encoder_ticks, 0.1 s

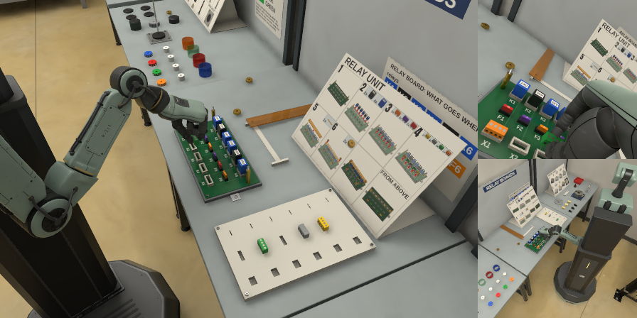R joints -107 2 123 -24 -91 31, 12 475 88, 2 7 -100, 38 92 7, 0, tips 19 44 148, 22 70 149, 8 54 76, -13 51 67. Torso joints 633. Base. Camera 718 96 784, -56 43 -71, 61 79 -1
834,2073,3449,1772,1012,2399,0,19,44,148,22,70,149,8,54,76,-13,51,67,633,0,0,2048

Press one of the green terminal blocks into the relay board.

793,2080,3401,1752,1038,2451,0,23,70,137,27,44,138,8,54,76,-13,51,67,633,0,0,2048
